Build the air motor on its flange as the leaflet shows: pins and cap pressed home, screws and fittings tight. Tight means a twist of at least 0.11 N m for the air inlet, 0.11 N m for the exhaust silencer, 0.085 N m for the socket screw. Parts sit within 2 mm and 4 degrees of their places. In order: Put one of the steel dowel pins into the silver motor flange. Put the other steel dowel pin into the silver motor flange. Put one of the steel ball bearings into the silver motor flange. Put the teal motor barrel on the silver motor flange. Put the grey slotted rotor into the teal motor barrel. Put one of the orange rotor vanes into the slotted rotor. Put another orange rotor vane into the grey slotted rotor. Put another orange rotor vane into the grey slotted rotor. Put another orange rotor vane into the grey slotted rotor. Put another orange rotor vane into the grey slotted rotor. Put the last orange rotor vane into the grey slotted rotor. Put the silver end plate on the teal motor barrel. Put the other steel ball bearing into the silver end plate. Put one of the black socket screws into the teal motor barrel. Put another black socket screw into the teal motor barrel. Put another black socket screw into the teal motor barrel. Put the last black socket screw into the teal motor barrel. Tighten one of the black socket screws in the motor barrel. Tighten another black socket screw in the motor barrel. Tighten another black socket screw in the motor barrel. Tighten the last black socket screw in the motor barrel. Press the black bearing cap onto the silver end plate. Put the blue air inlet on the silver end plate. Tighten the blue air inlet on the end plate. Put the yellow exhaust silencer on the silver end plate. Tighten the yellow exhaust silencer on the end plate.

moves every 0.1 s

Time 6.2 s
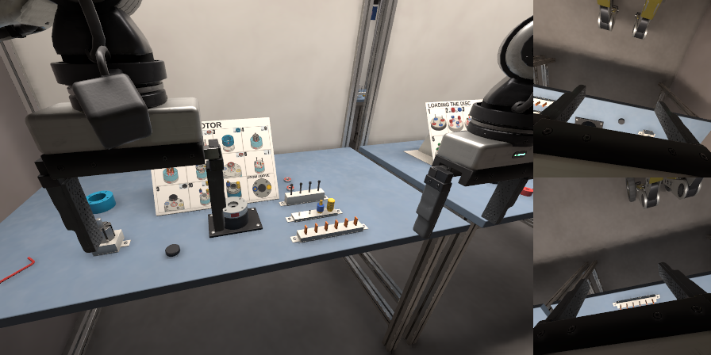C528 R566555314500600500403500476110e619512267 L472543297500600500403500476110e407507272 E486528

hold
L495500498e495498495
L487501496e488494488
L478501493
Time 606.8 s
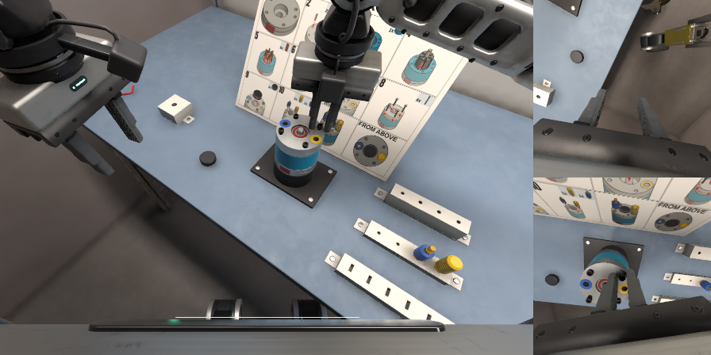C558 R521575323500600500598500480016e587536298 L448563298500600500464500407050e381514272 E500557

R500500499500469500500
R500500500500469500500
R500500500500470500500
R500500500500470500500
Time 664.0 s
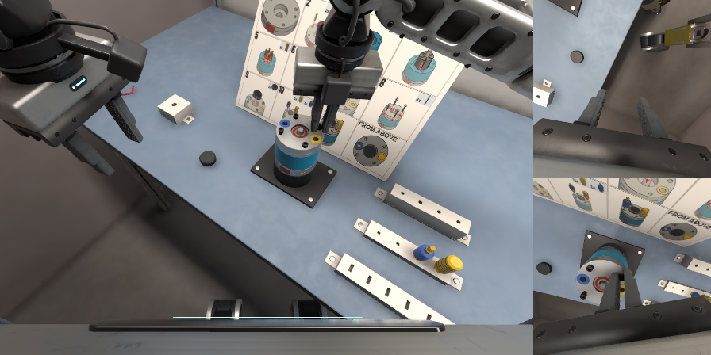C557 R525577327499600500599501483009e590539301 L451564303500600500463500407050e384514278 E500557

R500499500500539500500
R500499500500539500500
R500499500500540500500
R500499500500540500500
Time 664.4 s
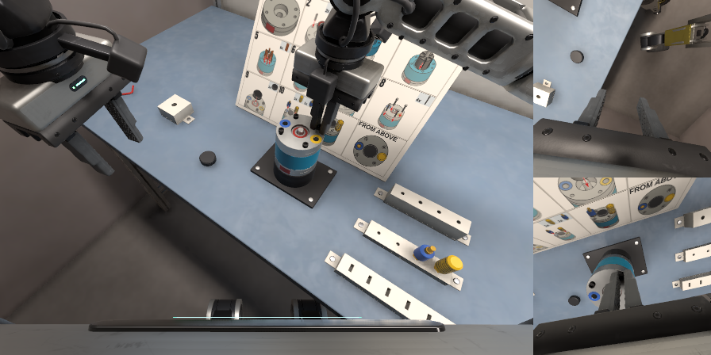C558 R521576322499600500573501431009e587539297 L448563298500600500464500407050e381514272 E500557

R500499500499539500500
R500499500499539500500
R500499500500530500500
R500499500500514500500
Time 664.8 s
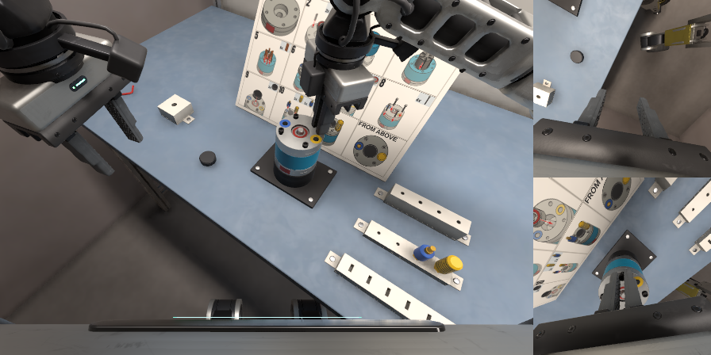C558 R521576322499600500527500404009e586541297 L448563298500600500464500407050e381514272 E500557

R500499500500504500500
hold
hold
R500500500500500500507
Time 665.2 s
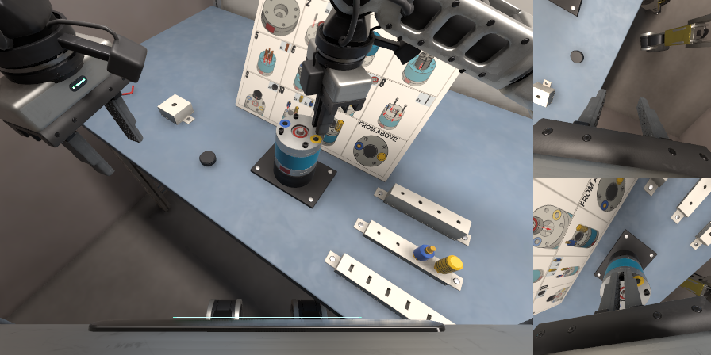C558 R521576322499600500523500403009e586541297 L448563298500600500464500407050e381514272 E500557

hold
hold
hold
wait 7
R500500500500493500500
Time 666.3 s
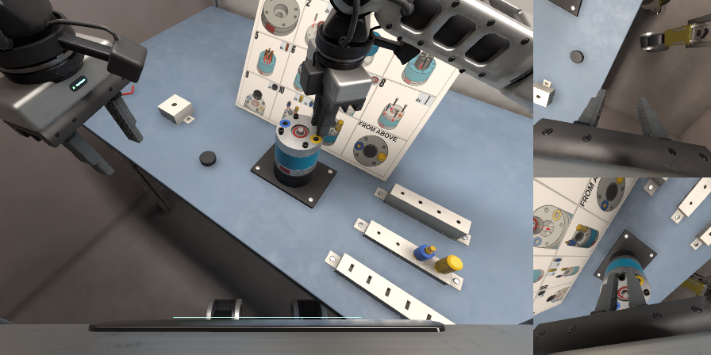C558 R521576323499600500525500403016e587541297 L448563298500600500464500407050e381514272 E500557

R500500500500481500500
R500500500500472500500
R500500500500469500500
R500500500500470500500
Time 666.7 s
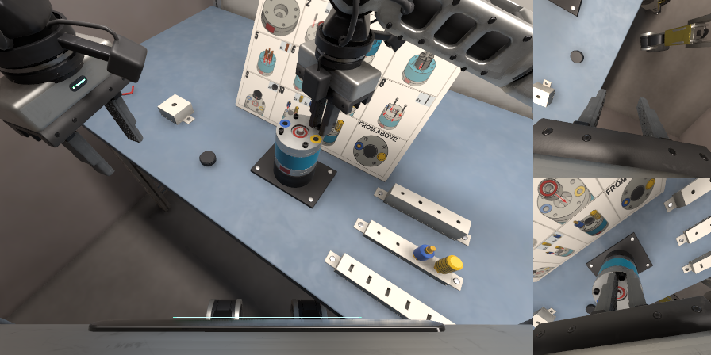C558 R521576322499600500562500421016e587540297 L448563298500600500464500407050e381514272 E500557

R500500500500470500500
R500500500500469500500
R500500500501470500500
R500500500501470500500
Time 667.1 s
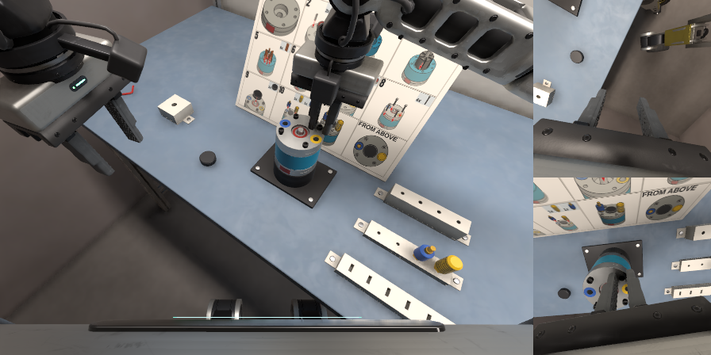C558 R521576322499600500590501457016e587539297 L448563298500600500464500407050e381514272 E500557

R500500500500469500500
R500500500500469500500
R500500500500470501500
R500500500500470500500
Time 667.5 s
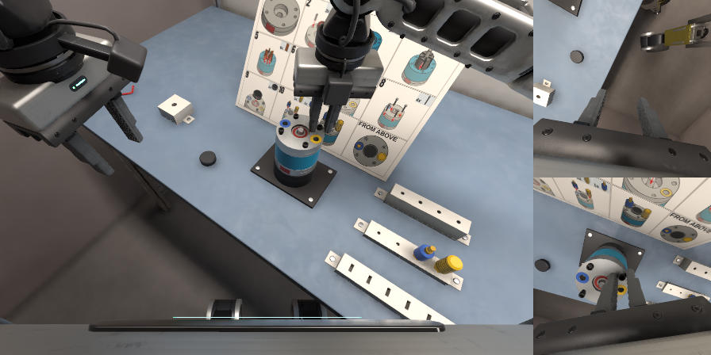C558 R522576322499600500600501502016e587538297 L448563298500600500464500407050e381514272 E500557

R500500500500470500500
R499500500500470500500
R500500500500469500500
R500500500500469500500
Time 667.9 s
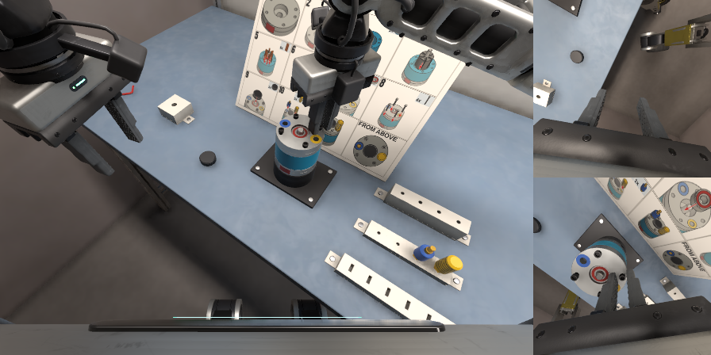C558 R521576322500600499588501547016e587537297 L448563298500600500464500407050e381514272 E500557

R500500501500470500500
R500500501500470500500
R500500500500470501500
R500500500500469501500
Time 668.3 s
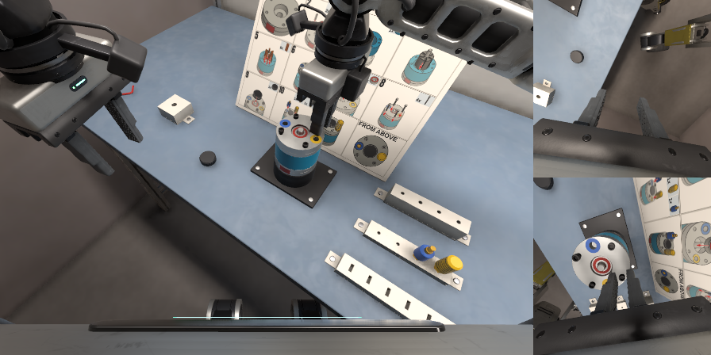C558 R521576323499600499558501581016e587536297 L448563298500600500464500407050e381514272 E500557

R500500500501469500500
R500500500501470500500
R500500499500470500500
R500500499500470500500
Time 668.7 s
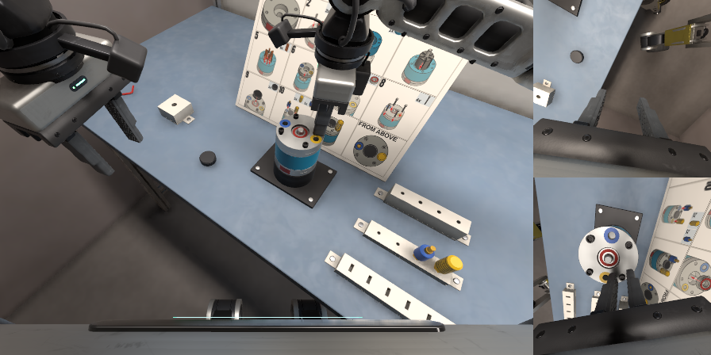C558 R521576322500600500515500599016e588536297 L448563298500600500464500407050e381514272 E500557

R500500500500470500500
R500500500500469500500
R500500501500476500500
R500500501500489500500
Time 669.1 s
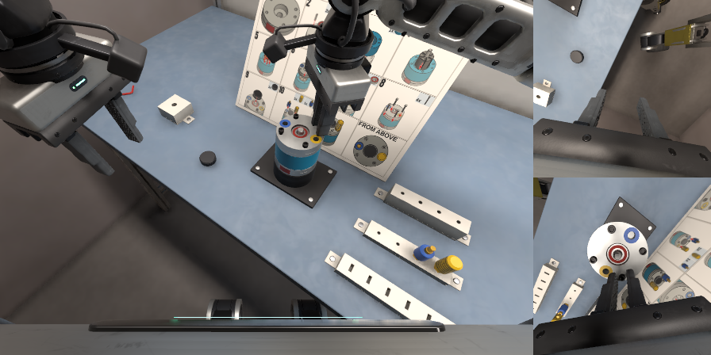C558 R521576323500600500477500597016e588535298 L448563298500600500464500407050e381514272 E500557

R500500500
hold
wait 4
R500500500500500500496
hold
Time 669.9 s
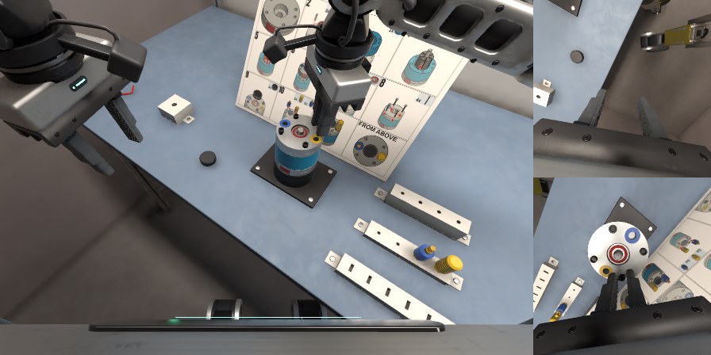C558 R521576323500600500477500597012e588535298 L448563298500600500464500407050e381514272 E500557

R500500500500500500497
hold
R500500500500500500497
hold
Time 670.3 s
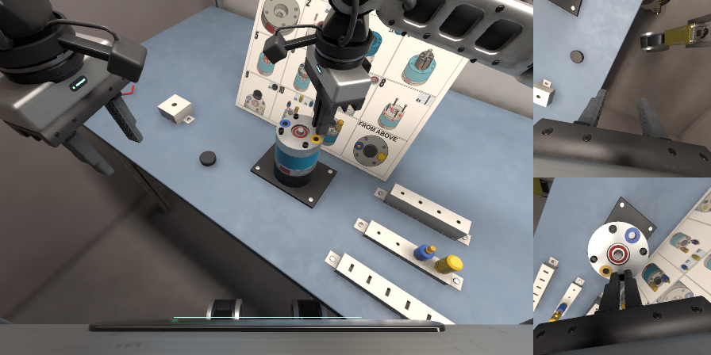C558 R521576323500600500477500597009e588535298 L448563298500600500464500407050e381514272 E500557

hold
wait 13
R500500500500509500500
R500500500500525500500
R500500500500536500500
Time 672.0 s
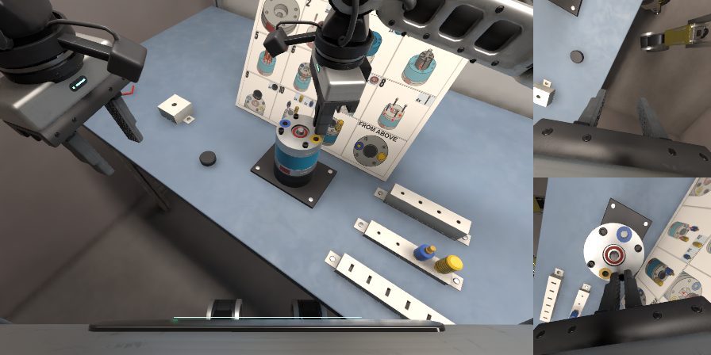C558 R521576323500600500501500600009e588535297 L448563298500600500464500407050e381514272 E500557

R500500500500539500500
R500500500500539500500
R500500500499539500500
R500500500499539500500
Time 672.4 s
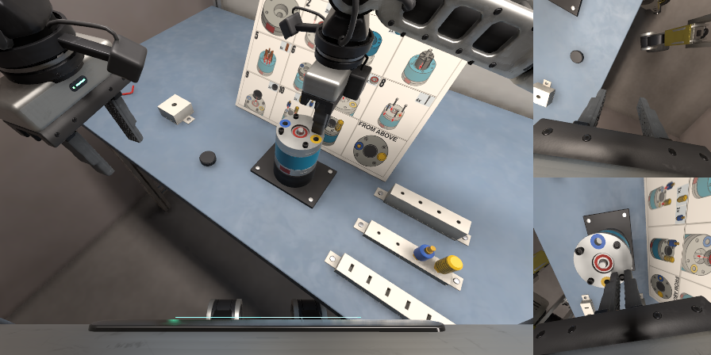C558 R521576323499600499557501582009e587536297 L448563298500600500464500407050e381514272 E500557

R500500500500539500500
R500500500500539500500
R500500500500540500500
R500500500500540500500
